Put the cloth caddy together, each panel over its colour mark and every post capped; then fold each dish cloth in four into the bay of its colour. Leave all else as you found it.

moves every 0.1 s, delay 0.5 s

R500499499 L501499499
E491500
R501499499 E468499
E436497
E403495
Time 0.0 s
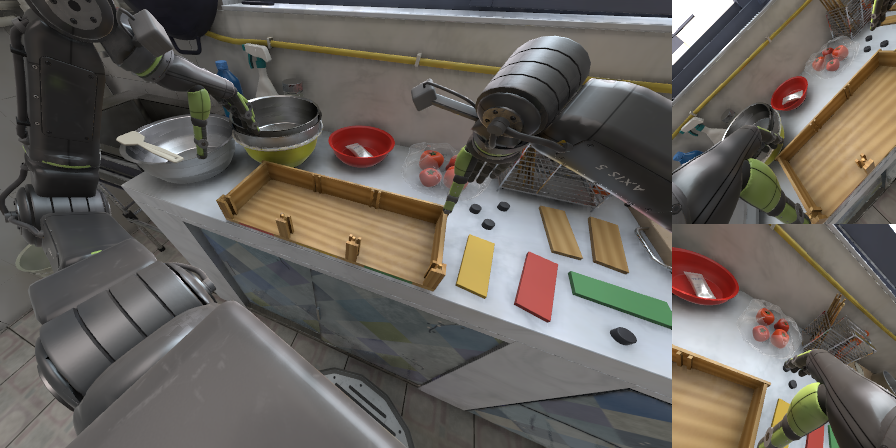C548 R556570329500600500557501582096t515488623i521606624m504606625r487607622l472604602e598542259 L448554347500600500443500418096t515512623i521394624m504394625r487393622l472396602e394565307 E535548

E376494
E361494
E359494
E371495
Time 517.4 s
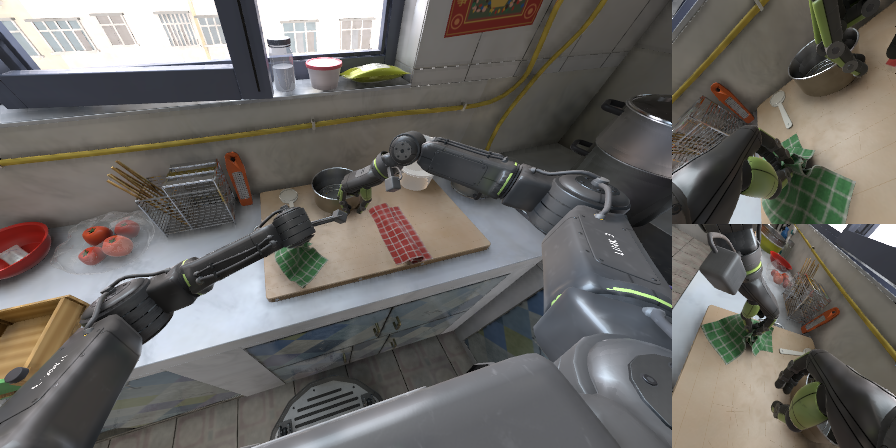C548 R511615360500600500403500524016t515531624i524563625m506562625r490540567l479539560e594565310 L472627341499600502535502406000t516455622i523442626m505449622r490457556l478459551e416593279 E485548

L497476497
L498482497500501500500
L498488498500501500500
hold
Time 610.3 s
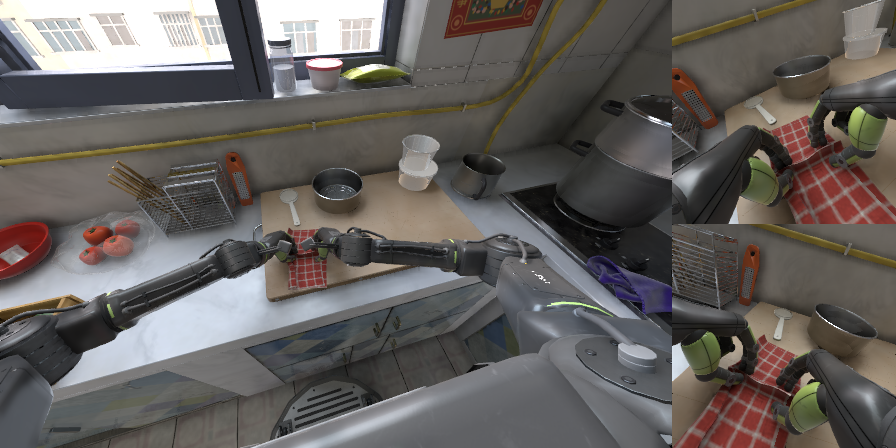C548 R484644342462593501484493598026t515527624i524568625m506567624r490541565l478540558e583597305 L466644340536593509505507400011t516463622i523437624m506436623r490460562l479460556e392591262 E485548

R500500496t502522490i499488496m499488495r500500497l500500498 L501501496t500492498i500503499m500504498l500500499
Rt502516492i499490496m499490496r500500497l500500498 L501501496t501483495i499508498m500509497r500500497l501499498
R501499497t502515493i498490497m500492497l501501498 L500500496t503473490i498513496m499513495l501499497
Rt502516493i498489497m500491497r500500497l501501498 L500500497t503473488i498513495m499513494r500500497
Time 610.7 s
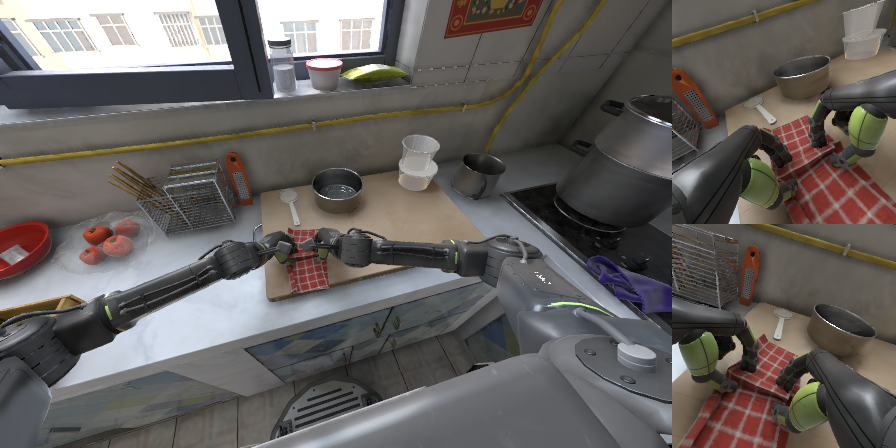C548 R485644341463593501484493598017t516534623i523565625m506567624r490540565l479540558e583597304 L466644339536593509505508400022t515472624i524434625m506434625r490460566l478461559e391591261 E485548

R501499498t502517492i498487496m500490496l500501498 L500500497i498512495m499512495r500500497l501500498
R501499497t502518491i498486495m499489496r500501497l500500498 Lt502479490i498513495m499512495r500500497l500500498
Rm499488495l500500498 L499500497i498515495r500500497l500500498
R500500497t502519490i498485495l500501498 L499501496t503478489m500513494r500500497l500500498
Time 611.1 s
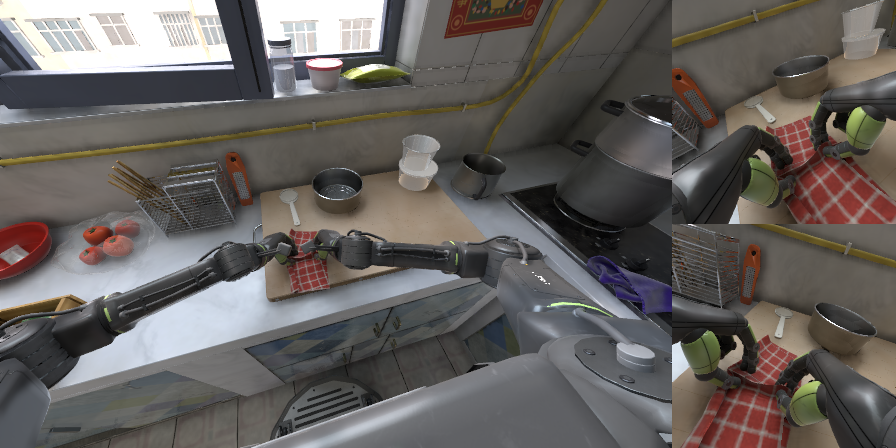C548 R485644340463593500484493599000t516547619i523560623m505559622r490540561l479540555e583597304 L466644338536593509505508400005t516460621i523441624m506439623r490460564l479461558e391592260 E485548

R501500497t503520490r500501499 L499501496i498517494l500499498
R501500497t503521489i498485494m500488494 Lt503477488m500514493r500499497l500499498
R501500497i498485494m500487494r499501499 L500501497l500499498
R501500497t503522489i497484494r499501499 L499501497i498517493m498513494l500499498
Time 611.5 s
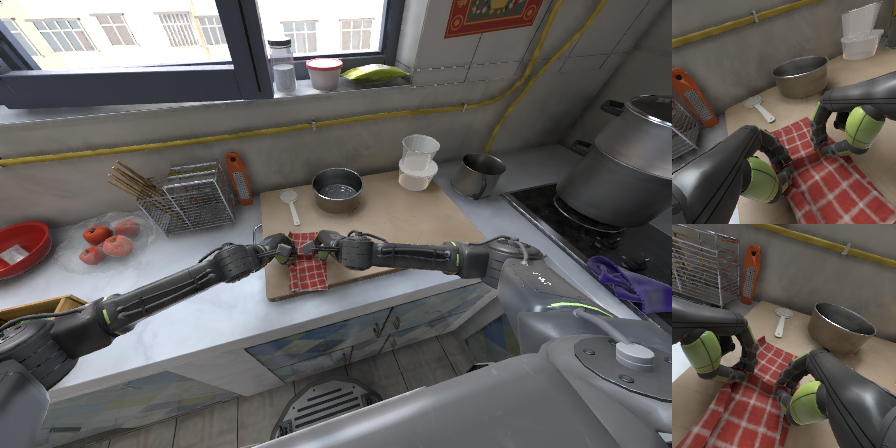C548 R485644339462593500484493599000t516547620i523560624m505558623r490541558l479541552e583597304 L466644338537593509505508400000t516456621i523440624m505442623r490460561l479460555e391592260 E485548

Ri497484494 Lt502476488r499499499
Rm499486494 Li498518493l500499499
Rt503522488 Lm498514493r499498499
Ri498483493r500501500 L499501498
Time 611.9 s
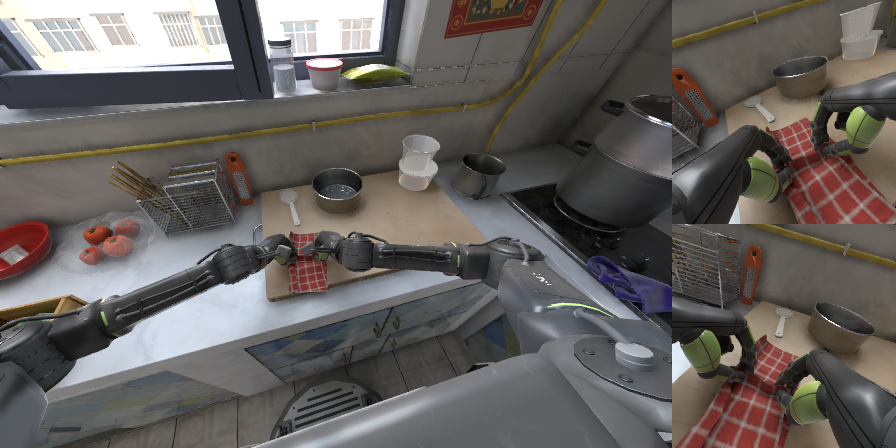C548 R485644339462593500484493599000t516547620i523560625m506558623r490542557l478542551e584598304 L466643337537593509505508400000t517456621i523440625m508443623r491459558l479459553e391592260 E485548

Rt503523487 Lt502475487
Lm501515493
Rm501485493
Li495518493
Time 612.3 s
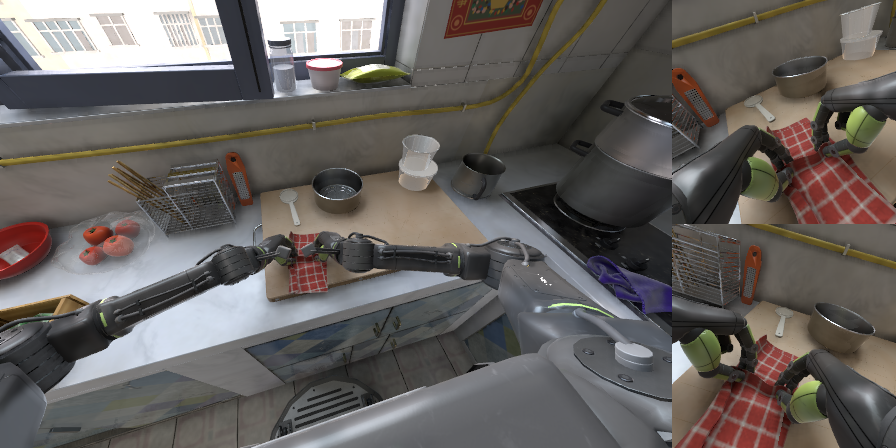C548 R485644338462593500484493599000t516547621i523560625m505558624r490543556l478542551e584598304 L466643336537593509505508400000t518456621i525441625m505443624r490458556l478458551e390592260 E485548

L500501499t501474487
Lt501474486
Li496519492m497514492
Lt501473486
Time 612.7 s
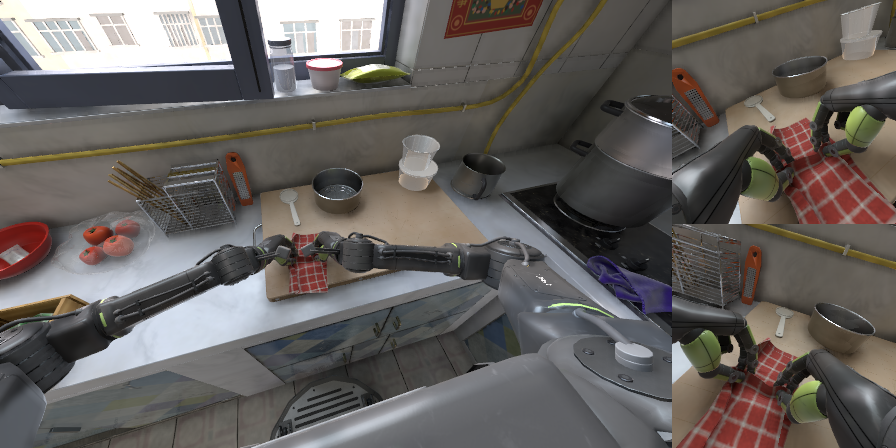C548 R485644338462593500484493599000t516547621i525558625m505558624r490543556l478542551e584598304 L466643336537593509505508400000t519456622i526441625m507444624r490457556l478458551e390592259 E485548

Lm499515492
hold
hold
hold
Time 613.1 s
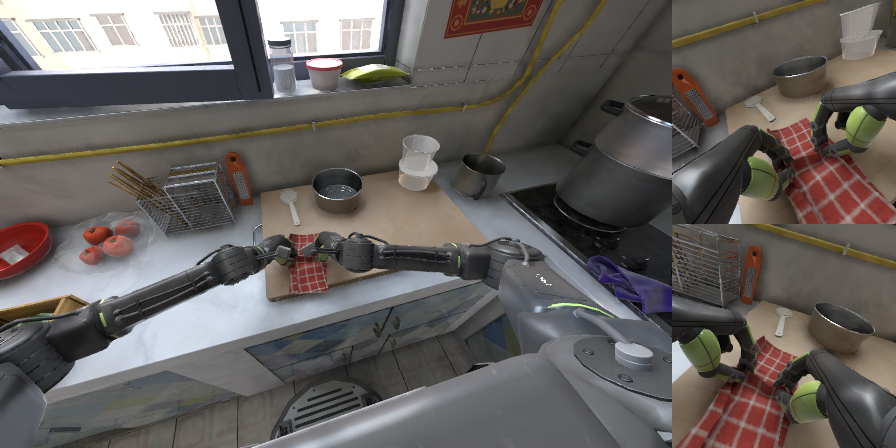C548 R485644338462593500484493599000t517547621i525558625m508558624r490543556l478542551e584598304 L466643336537593509505508400000t518456622i524440626m506444625r490457556l478458551e390592259 E485548

Li496520492
hold
hold
hold
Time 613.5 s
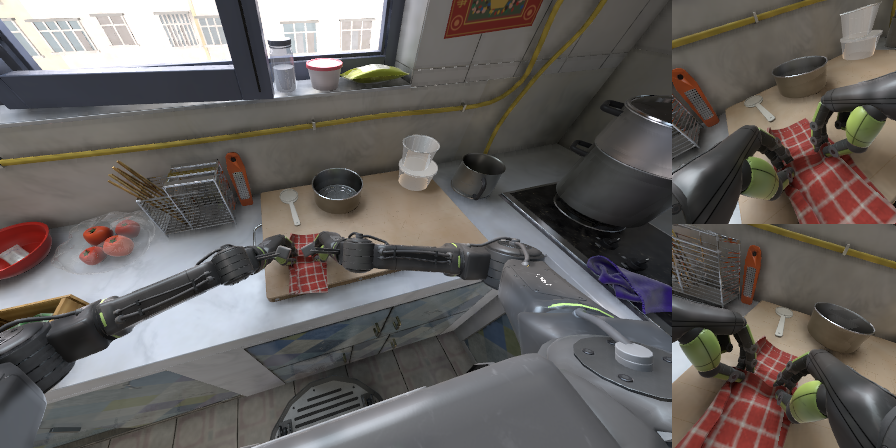C548 R485644338462593500484493599000t517547621i525558625m508558624r490543556l478542551e584598304 L466643336537593509505508400000t519456622i524440626m507444625r490457556l478458551e390592259 E485548

R500499499 L500500499
R500498499 L500499499
R500495499 L500496499
R500492499 L500493499
R500490499 L500490499e498493504
R500488499i495484494 L500488499
R500485499500499500500t502524487e501491506 L499485499500499500500
R499481500500498500500 L499482499
R499478500500497500500i497483493 L499479498500499500500
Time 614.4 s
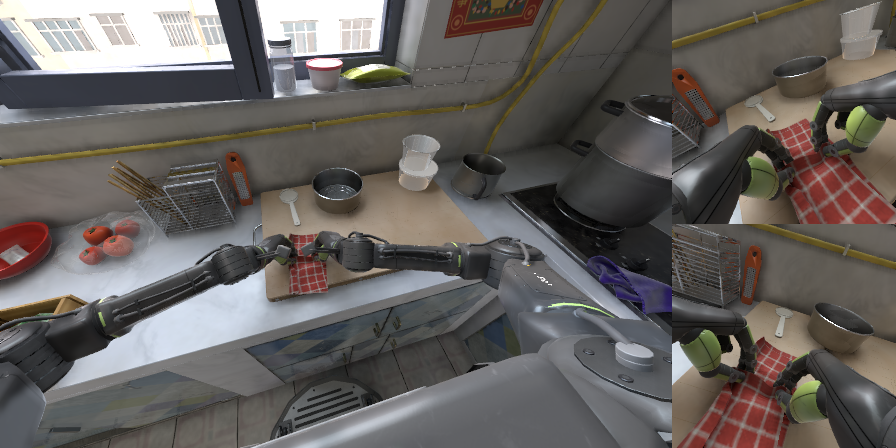C548 R485642338463593500484493599000t517547621i525558625m508558624r490543556l478542551e584597304 L466642336536593509505507400000t519456622i524440626m507444625r490457556l478458551e390591259 E485548

R499476500501497500500 L499476498500498500500
R499476500501497500500 L499475498
R499475500500496500500m498485492 L499475497500498500500
R499474500500496500500 L499475497
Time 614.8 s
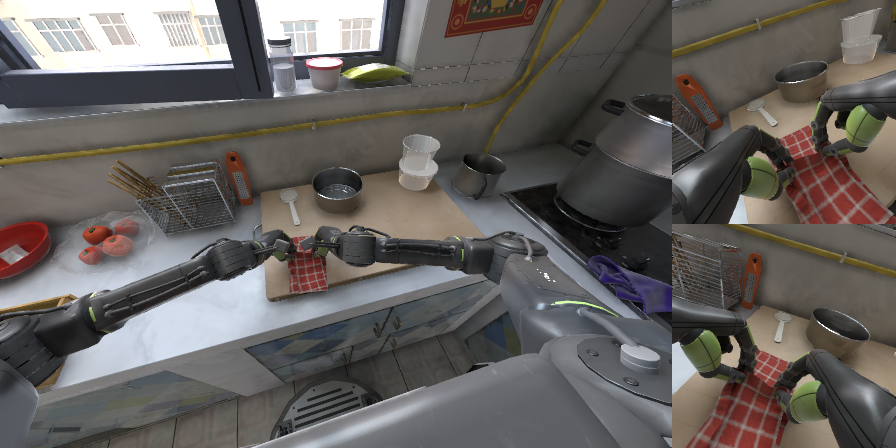C548 R485636338463593500483493598000t516547621i523559625m507557624r490543556l478542551e584594306 L466636336536593509506507400000t519456622i524440626m507444625r490457556l478458551e389588260 E485548

R499474500500497500500e501485507 L499475498500498501500e498486505
R499475500500497500500e501484507 L499475499e498486505
R500475501501497500500 L500475499500498500500e499488505
R500476500501497500500t503525486 L500477498e499489504
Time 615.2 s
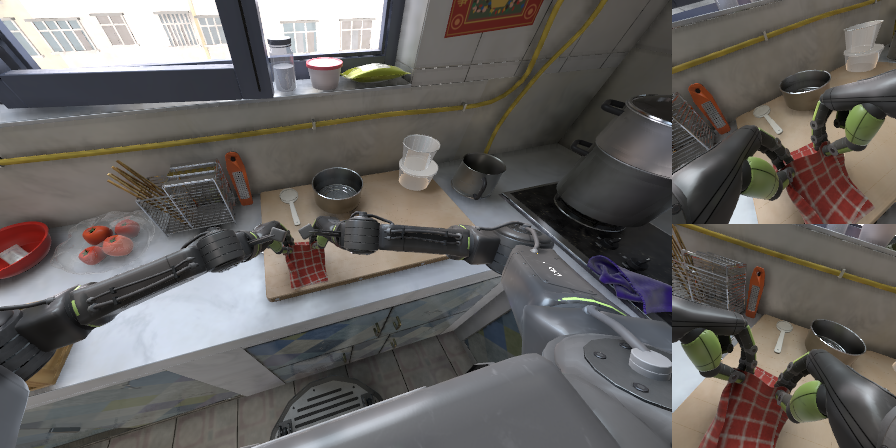C548 R484626338463593498478493597000t516547621i523559625m508557624r490543556l478542551e585589308 L466626335536593510509508401000t519456622i524440626m507444625r490457556l478458551e387584261 E485548

R499478500500497500500 L500478498501498500500e499489504
R499483499500497500500 L499483498e500492503
R499489499 L500489499
R500494499 L500495499
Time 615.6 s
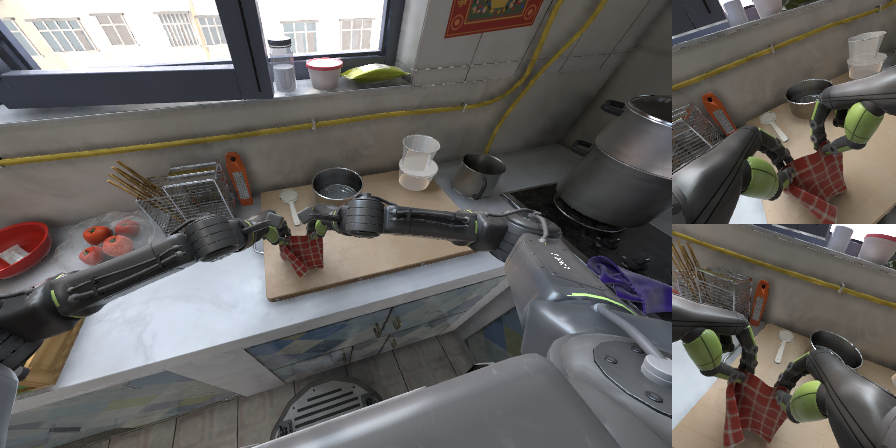C548 R484614339463593497473492596000t517547621i523559625m508557624r490543556l478542551e585583311 L465614335535593512512508401000t519456622i524440626m507444625r490457556l478458551e386579263 E485548

L500498499
hold
hold
hold
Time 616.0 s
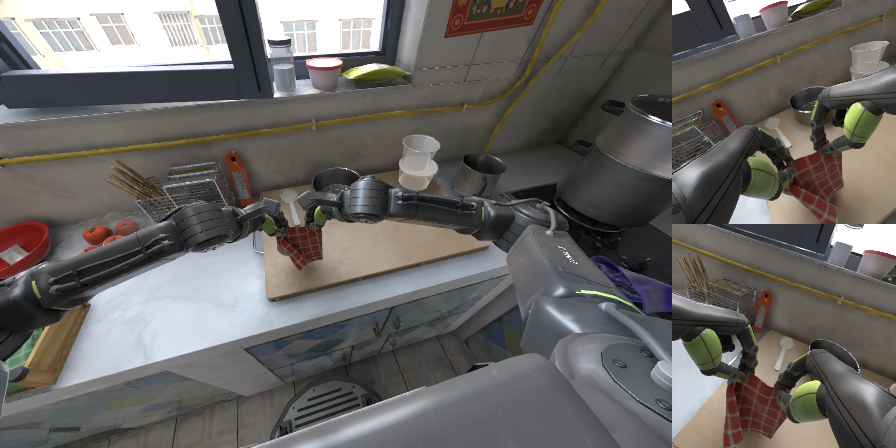C548 R484609339463593496470492595000t517547621i523559625m508557624r490543556l478542551e585580312 L465609335535593513513509401000t519456622i524440626m507444625r490457556l478458551e386575264 E485548

hold
hold
hold
hold
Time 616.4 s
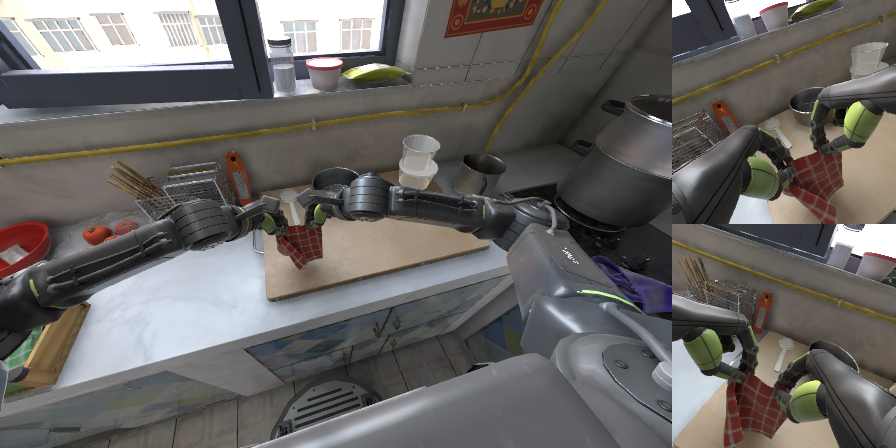C548 R484608339463593496470492595000t517547621i523559625m508557624r490543556l478542551e585579312 L465608334535593513513508401000t519456622i524440626m507444625r490457556l478458551e386575264 E485548

hold
hold
hold
hold
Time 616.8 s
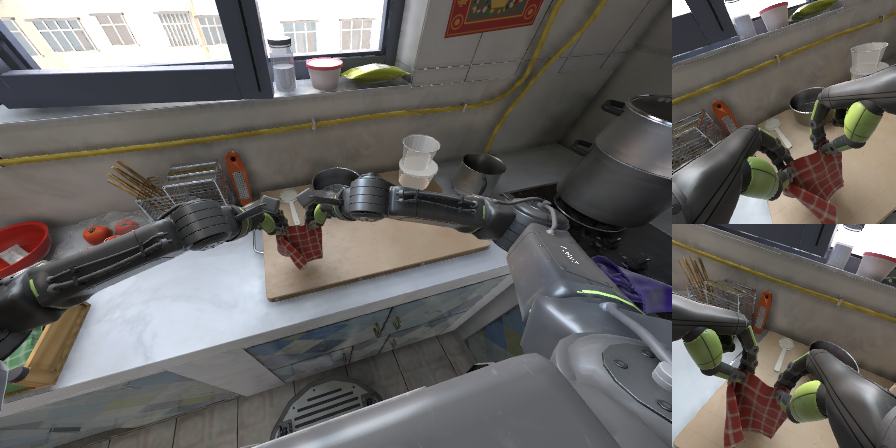C548 R484608339463593496470492595000t517547621i523559625m508557624r490543556l478542551e585579312 L465608335535593513513508401000t519456622i524440626m507444625r490457556l478458551e386575264 E485548

hold
R500498499500499500500 L500497499
R500496499501497499500 L500495498500501501500
R500493499502495498500 L501493498501503502500
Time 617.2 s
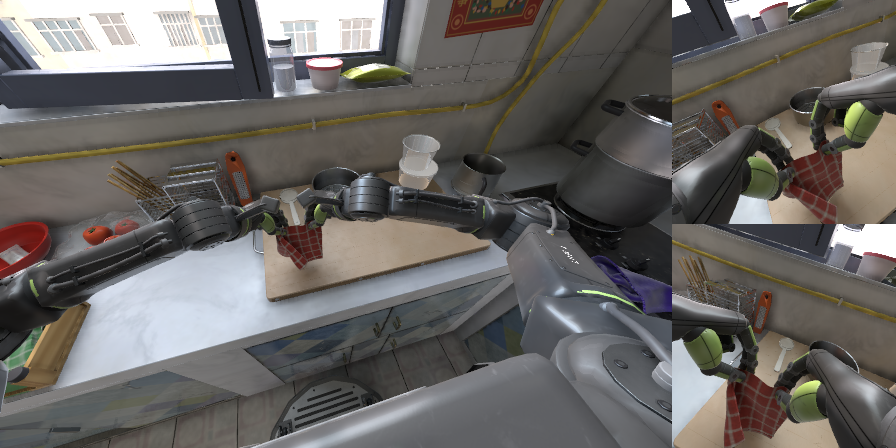C548 R484608339463593496470492595000t517547621i523559625m508557624r490543556l478542551e585579312 L465608335535593513513508401000t519456622i524440626m507444625r490457556l478458551e386575264 E485548

R499492498502494498500 L501492498501505503500
R500491498502493498500 L501492497501505504500
R500491499503492497500 L501491497501505504500
R500490499503492497500 L501490498501506504500
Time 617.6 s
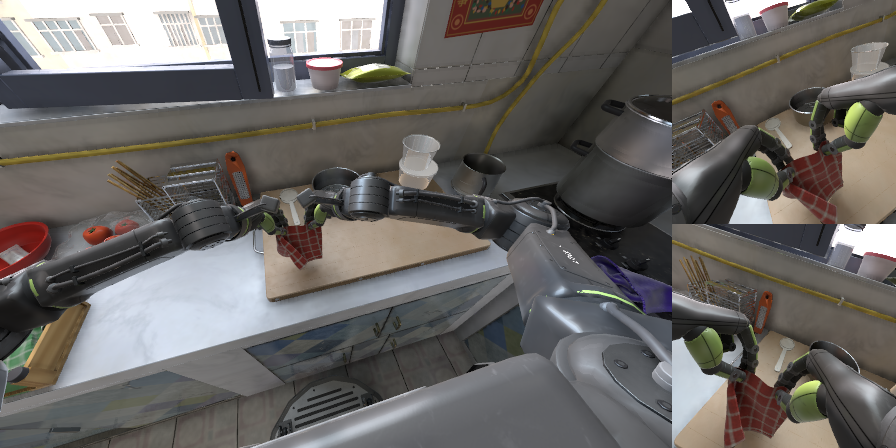C548 R484608339463593496468492594000t517547621i523559625m508557624r490543556l478542551e585579312 L465608334535593512513508401000t519456622i524440626m507444625r490457556l478458551e386575264 E485548

R500490498502492497500 L501490498500506504500
R501490498502492497500 L501490498501505504500
R501489498503492497500 L501490498501505504500
R500490498503493497500 L501491498501505504500
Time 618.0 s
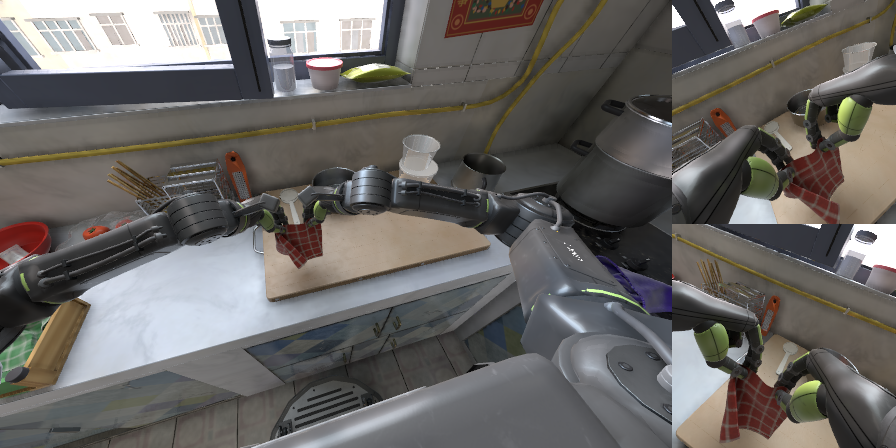C548 R484604339468595496457490590000t517547621i523559625m508557624r490543556l478542551e586576313 L465604334530595511504511401000t519456622i524440626m507444625r490457556l478458551e386572265 E485548

R500491499502493497500 L500492498501505503500
R500493499502495498500 L500494498500503502500
R500495499501497499500 L500496498500502502500
R501497499501498499500 L500497499
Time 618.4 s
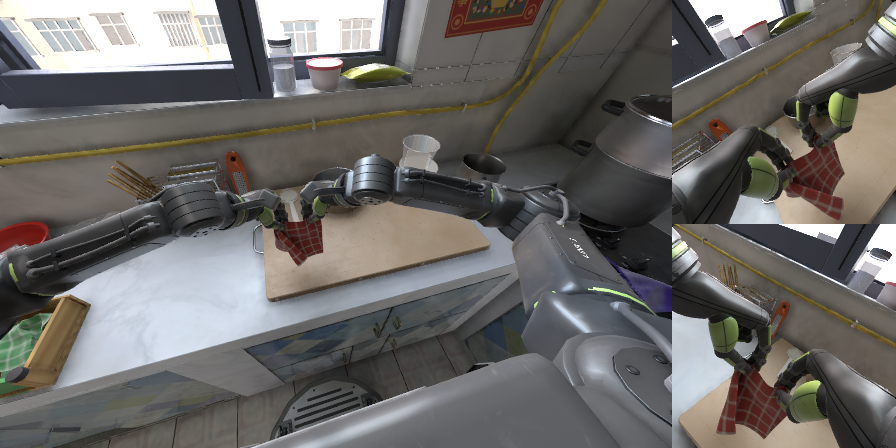C548 R484601338472596495447489584000t517547621i523559625m508557624r490543556l478542551e586573314 L466601333526596510496511401000t519456622i524440626m507444625r490457556l478458551e386569266 E485548

hold
R500499499500500500500
hold
hold
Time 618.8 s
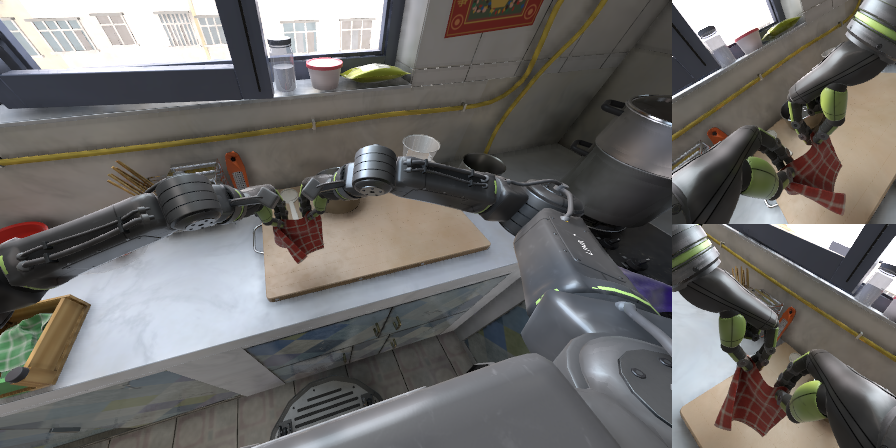C548 R484598338475597496441488580000t517547621i523559626m508557624r490543556l478542551e586571315 L466599333523597509490512401000t519456622i524440626m507444625r490457556l478458551e386566267 E485548

hold
hold
hold
hold
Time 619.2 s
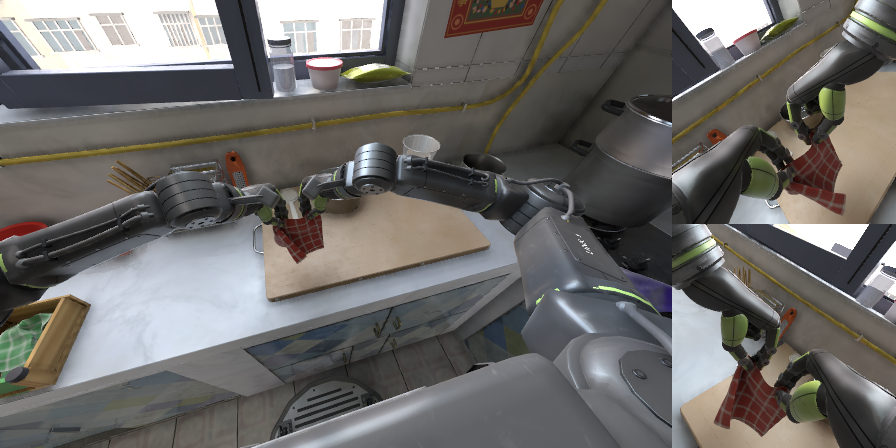C548 R484598338476597496440488579000t517547621i523559626m508557624r490543556l478542551e586571315 L466598333522597509490512401000t519456622i524440626m507444625r490457556l478458551e386566267 E485548

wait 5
B500502500
B499506500
B498511500
B497515500
B497520500
B496524500
B495528501
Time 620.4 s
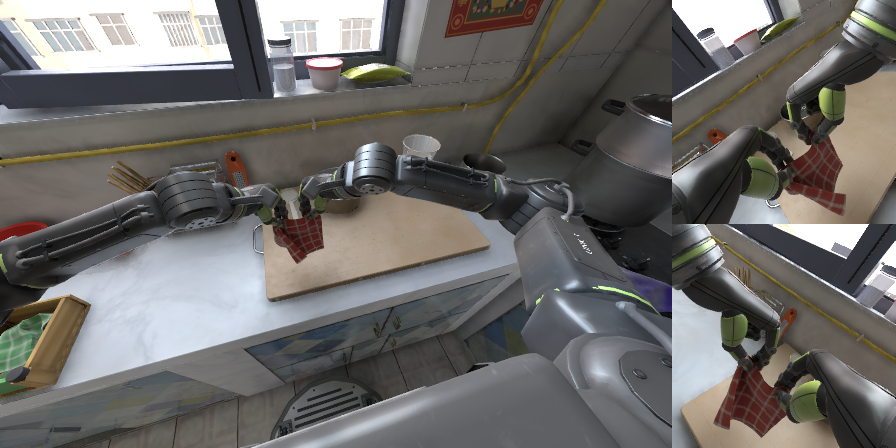C549 R484598338476597496440488579000t517547621i523559626m508557624r490543556l478542551e585571314 L466598333522597509490512401000t519456622i524440626m507444625r490457556l478458551e385566266 E485548

B495532501
L499499498 B494536500
B493540500
B493544501
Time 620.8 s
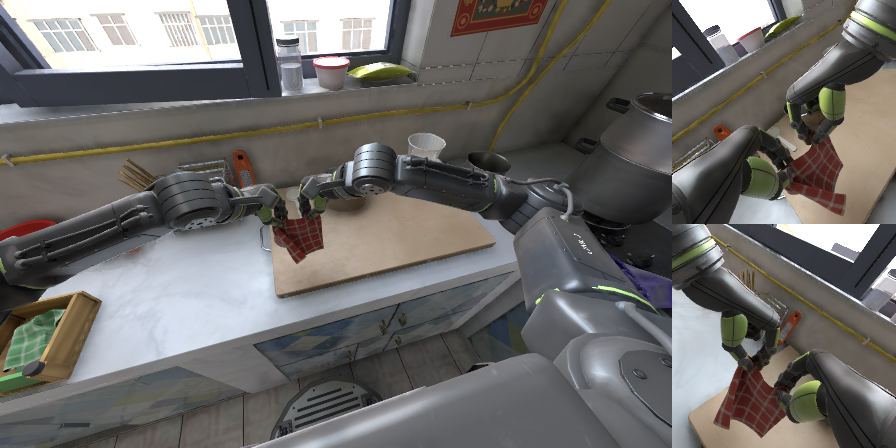C548 R484598338476597496440488579000t517547621i523559626m508557624r490543556l478542551e585571315 L466598333522597509490512401000t519456622i524440626m507444625r490457556l478458551e385566267 E485548

B493547501
B492550501
B491554500
B491556500
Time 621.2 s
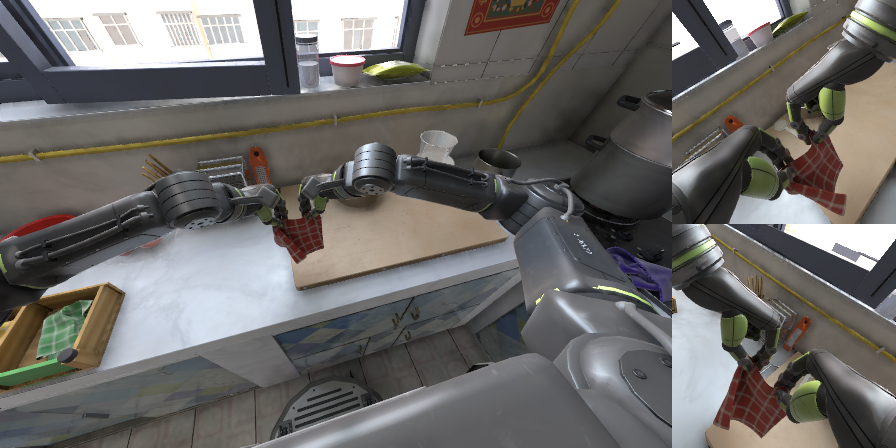C549 R484598338476597496440488579000t517547621i523559626m508557624r490543556l478542551e585571314 L466598333522597509490512401000t519456622i524440626m507444625r490457556l478458551e385566266 E485548

B490559501
B489562501
B489564501
B490566501
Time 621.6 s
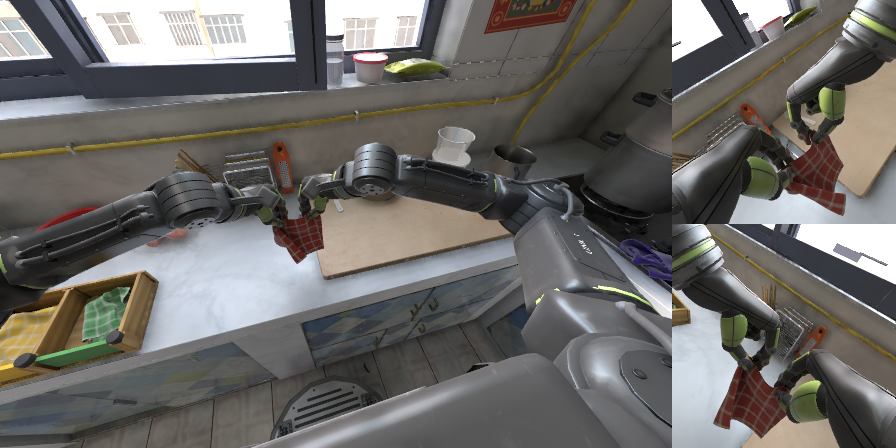C548 R484598338476597496440488579000t517547621i523559626m508557624r490543556l478542551e585571314 L466599333522597509490512401000t519456622i524440626m507444625r490457556l478458551e386566266 E485548

B489567501
B489569501
B488570501
B488571501
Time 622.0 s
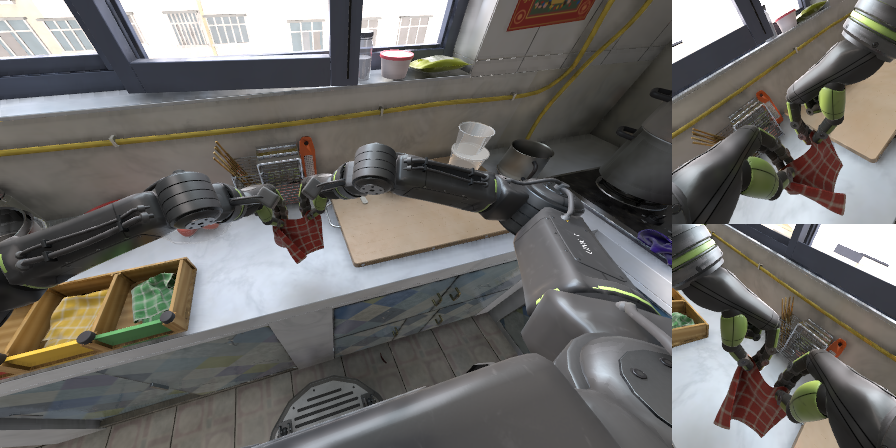C548 R484598338476597496440488579000t517547621i523559626m508557624r490543556l478542551e585571314 L466598333522597509490512401000t519456622i524440626m507444625r490457556l478458551e386566267 E485548

B488571501
B489571501
B488571501
B488571501
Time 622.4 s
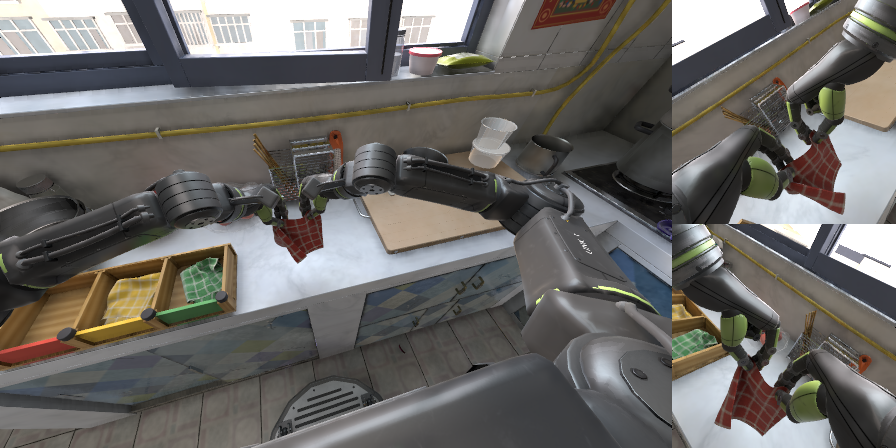C548 R484598338476597496440488579000t517547621i523559626m508557624r490543556l478542551e585571314 L466598333522597509490512401000t519456622i524440626m507444625r490457556l478458551e386566267 E485548

B488571501
B489570501
B489569501
B489568501
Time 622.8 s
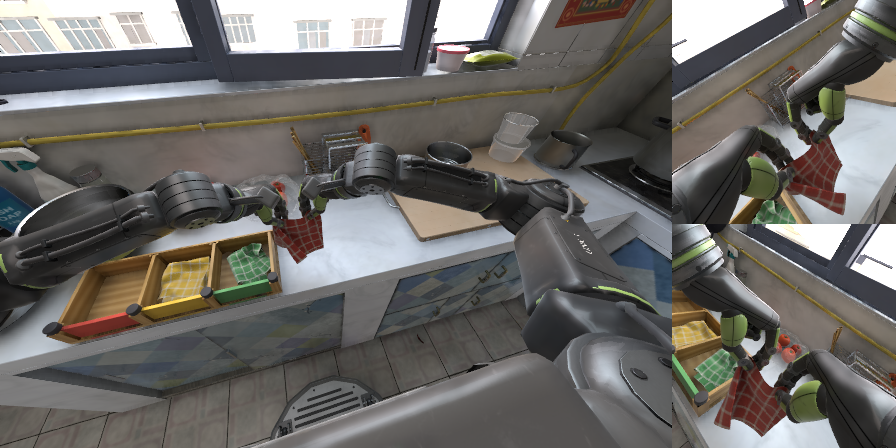C548 R484598338476597496440488579000t517547621i523559626m508557624r490543556l478542551e586571315 L466598333522597509490512401000t519456622i524440626m507444625r490457556l478458551e386566267 E485548

B489567500
Ri497482492 B490564500
B490561501
B490559501
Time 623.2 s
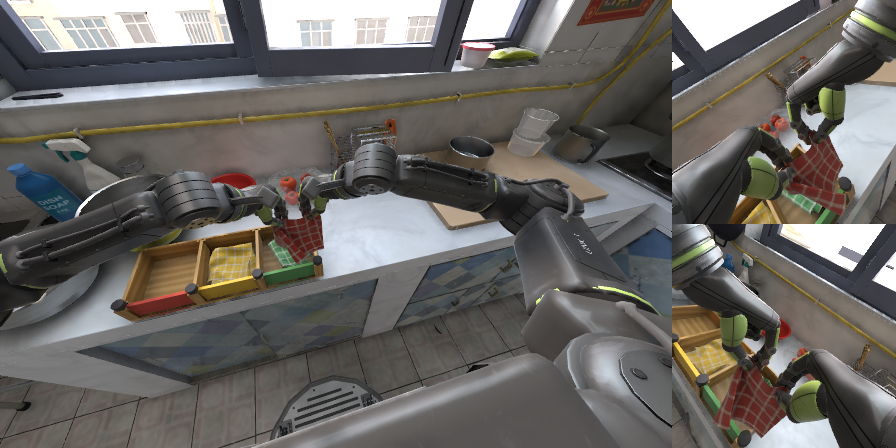C548 R484598338476597496440488579000t517547621i523559626m508557625r490543556l478542551e586571315 L466598333522597509490512401000t519456622i524440626m507444625r490457556l478458551e386566267 E485548

B490557501
B491554501
B492551501
B492548500
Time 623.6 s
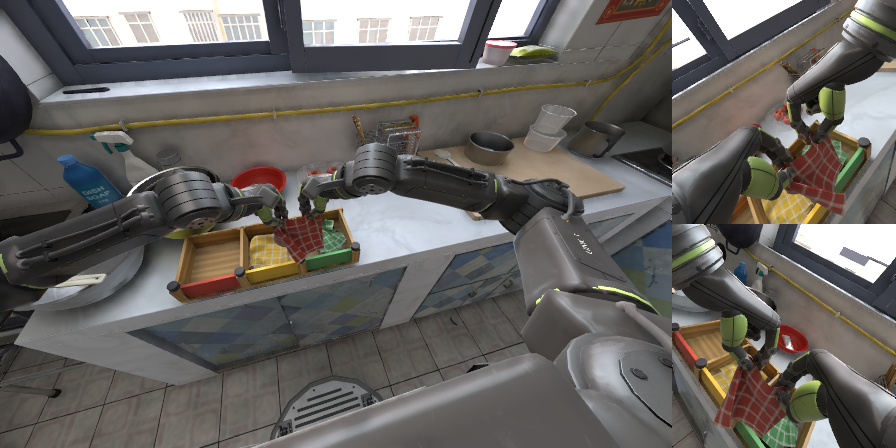C548 R484598338476597496440488579000t517547621i523559625m508557625r490543556l478542551e586571315 L466598333523597509490512401000t519456622i524440626m507444625r490457556l478458551e386566267 E485548

B493544500
B493541501
B494537501
B495533500
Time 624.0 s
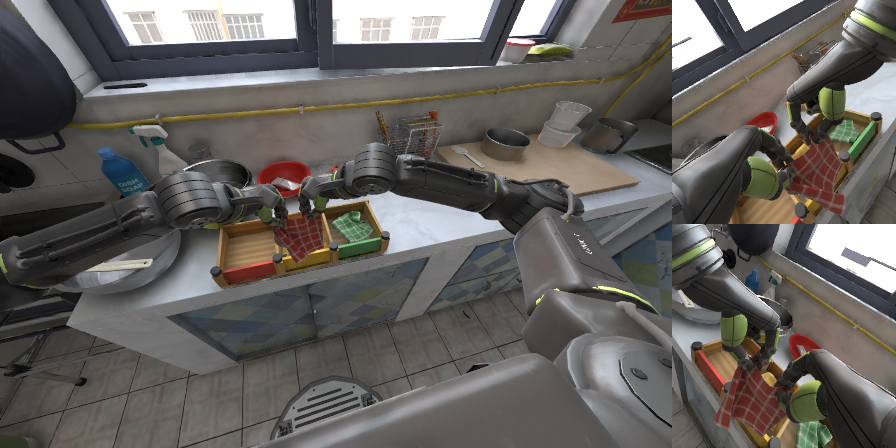C548 R484598338476597496440488579000t517547621i523559625m508557625r490543556l478542551e586571315 L466598333522597509490512401000t519456622i524440626m507444625r490457556l478458551e386566267 E485548

B495529500
B496525500
B497520500
B497516500
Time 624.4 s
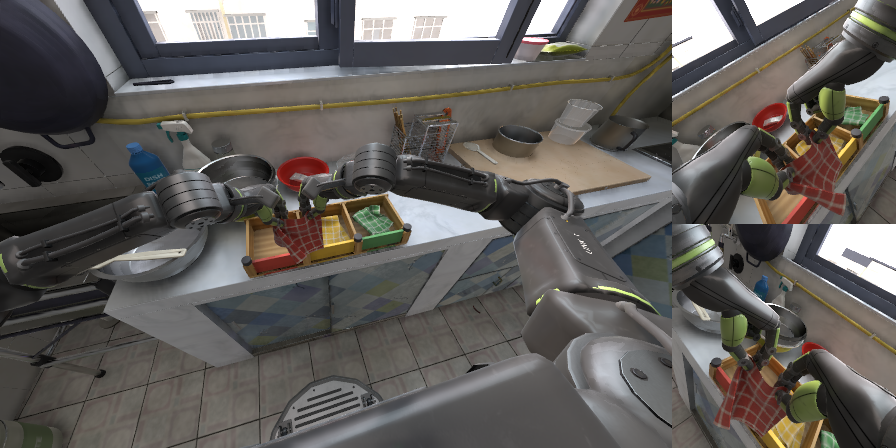C548 R484598338476597496440489579000t517547621i523559625m508557625r490543556l478542551e586571315 L466598333523597509490512401000t519456622i524440626m507444625r490457556l478458551e386566267 E485548

B498512500
B499507500
hold
hold
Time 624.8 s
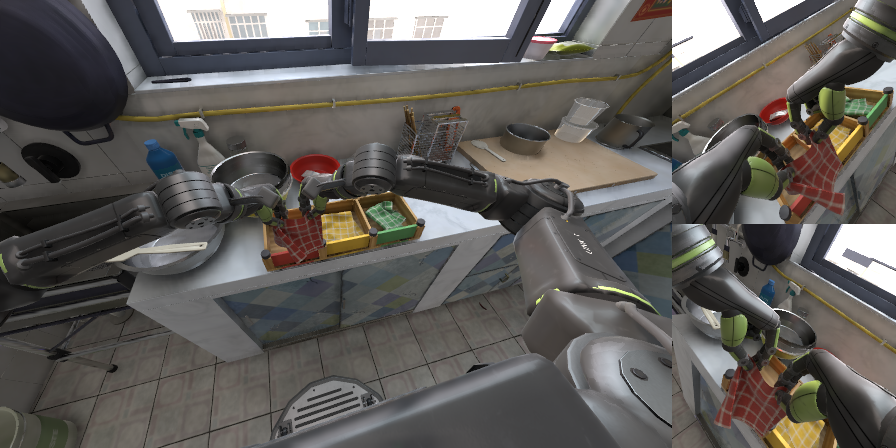C548 R484598338476597496440488579000t517547621i523559625m508557625r490543556l478542551e586571315 L466598333523597509490512401000t519456622i524440626m507444625r490457556l478458551e387566267 E485548

hold
hold
hold
hold
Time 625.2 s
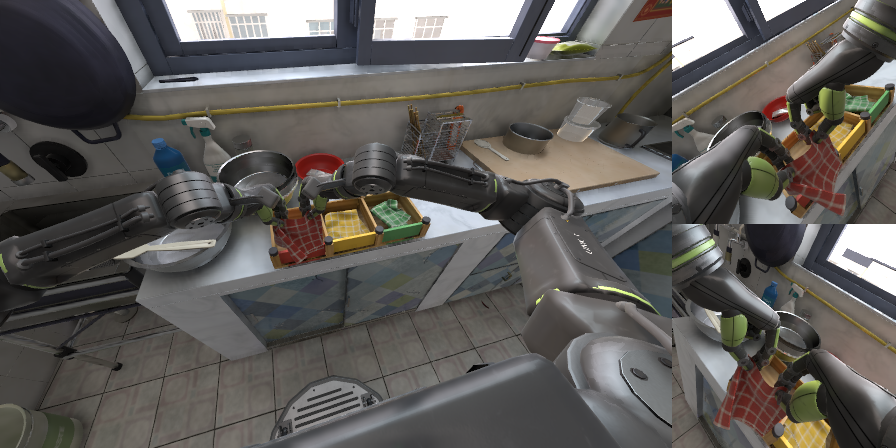C548 R484598338476597496440489579000t517547621i523559625m508557625r490543556l478542551e586571315 L466598333523597509490512401000t519456622i524440626m507444625r490457556l478458551e387566267 E485548

hold
hold
hold
hold
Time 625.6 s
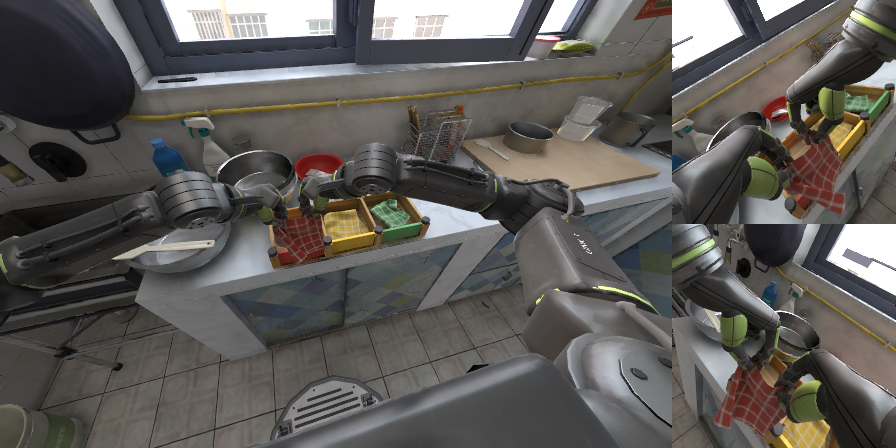C548 R484598338476597496440488579000t517547621i523559625m508557625r490543556l478542551e585571315 L466598333522597509490512401000t519456622i524440626m507444625r490457556l478458551e386566267 E485548

R500501498 L500501498
R501504497 L501504497
R501509495500501500500 L501509495500501500500
R501513493 L502513493
R502517492 L501517493
R503519493500501500500 L500519494500501500500
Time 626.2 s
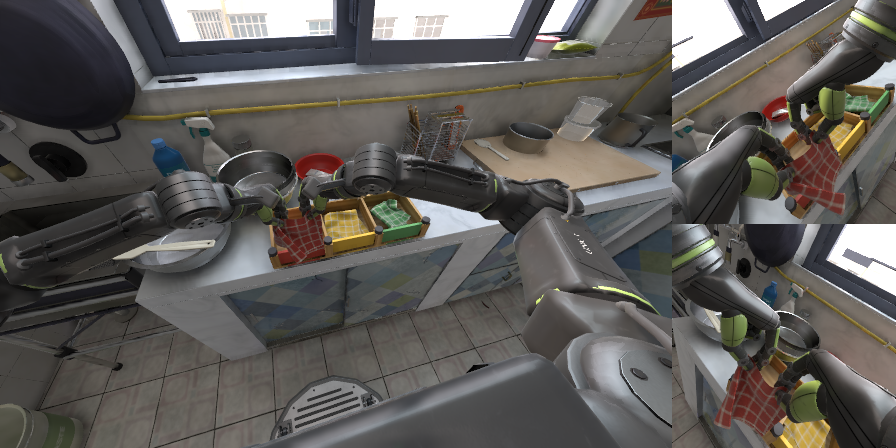C548 R484599338476597496440488579000t517547621i523559625m508557625r490543556l478542551e586571315 L466599333522597509490512401000t519456622i524440626m507444625r490457556l478458551e386566267 E485548

R501520495 L500520496
R500519497 L499520498
R500519499 L499520500
R499518501 L499519501
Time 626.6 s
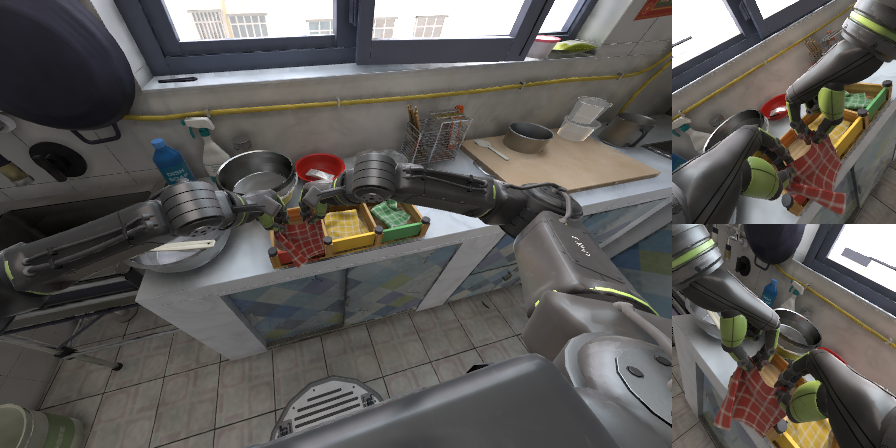C548 R484603336476597496441489580000t517547621i523559625m508557625r490543556l478542551e587574313 L466603331522597509489512401000t519456622i524440626m507444625r490457556l478458551e386570265 E485548

R499516504 L499517503
R499514506501500500500 L498514505
R498512509 L498511509e502502502
R497509512 L497509512
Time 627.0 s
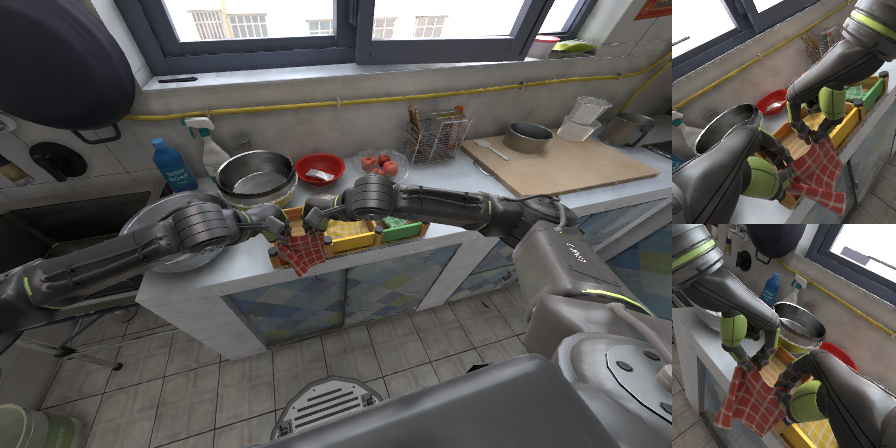C548 R485612335476597496442489581000t517547621i523559625m508557625r490543556l478542551e587579311 L466612330523597509488511401000t519456622i524440626m507444625r490457556l478458551e386575264 E485548

R497507514e495498503 L497506514
R497506514 L496506515
R497505515 L496506516
R496506515 L496506515
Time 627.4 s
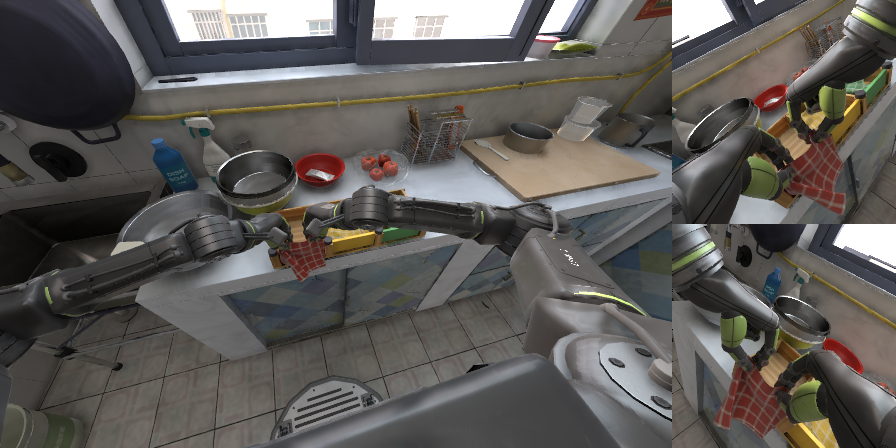C548 R484619337476597497442488580000t517547621i523559625m508557625r490543556l478542551e586582311 L466620332523597509488511401000t519456622i524440626m507444625r490457556l478458551e387578264 E485548

R496506516 L496505515
R496505516 L496505515
R497505515 L496506514
R497506514 L495506513
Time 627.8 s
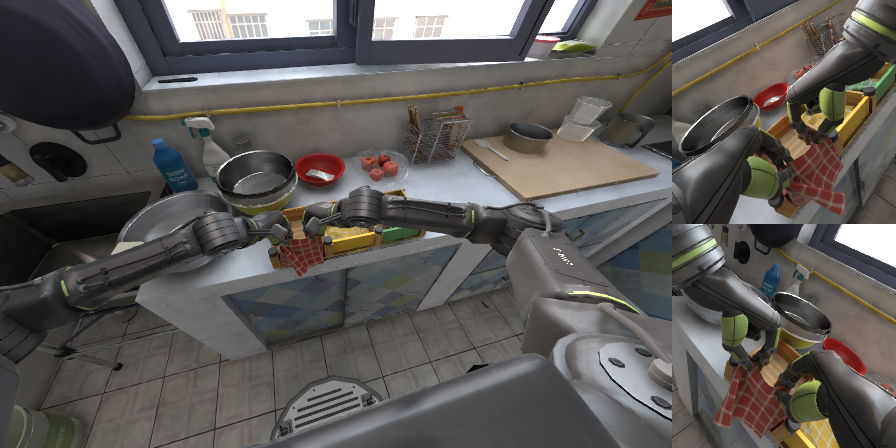C548 R482623343476597497442488580000t517547621i523559625m508557625r490543556l478542551e584582312 L464623339522597509488511401000t519456622i524440626m507444625r490457556l478458551e389579265 E485548

R497506513 L496506513
R497506512 L496506513
R497506513 L496506513
R497506512 L497505513
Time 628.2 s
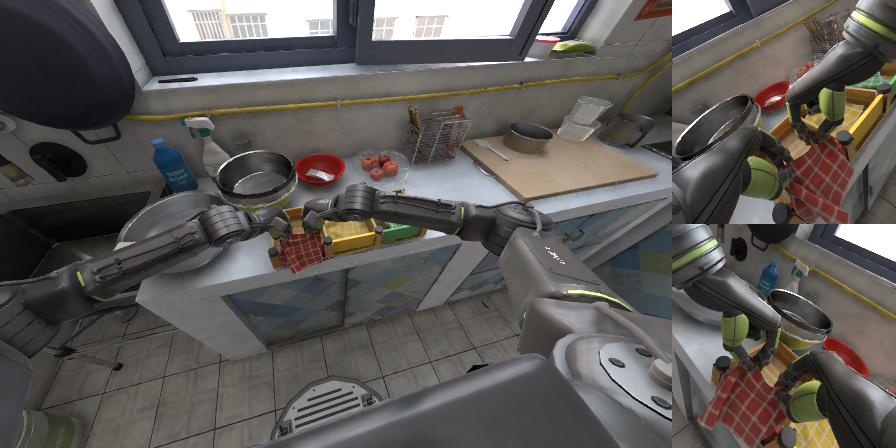C548 R481626351476597497442488580000t517547621i523559625m508557625r490543556l478542551e581583313 L463626346522597508488511401000t519456622i524440626m507444625r490457556l478458551e391579267 E485548

R498506511 L498505511
R498505510 L498505509
R498503507 L498503506e503498504
R499501504 L499501504
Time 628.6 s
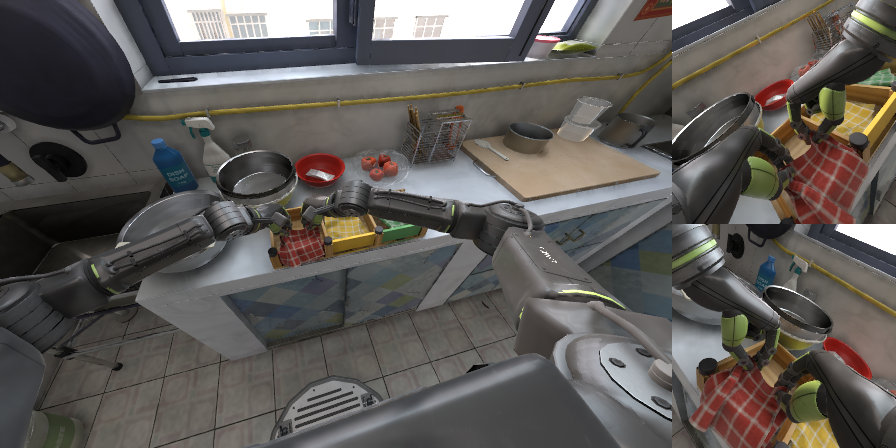C548 R479630357476597497442488580000t517547621i523559625m508557625r490543556l478542551e578584314 L461630353523597508488511401000t519456622i524440626m507444625r490457556l478458551e393580269 E485548

hold
L500499499
L499499499
hold
